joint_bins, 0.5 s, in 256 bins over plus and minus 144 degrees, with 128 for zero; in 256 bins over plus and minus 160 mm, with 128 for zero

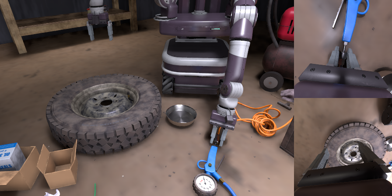R joints 66 17 24 105 0 35 -66, 206 -515 348, 0 0 -100, 0 100 0, 94. L joints -11 90 10 56 39 8 138, 571 71 22, 29 -15 -95, -26 -96 7, 27. Torso joints 102. Camera 1204 -101 614, -84 -15 -53, -16 99 -4

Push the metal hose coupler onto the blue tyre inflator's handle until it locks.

128 128 128 128 128 128 128 255 128 130 126 128 126 128 131 46 128
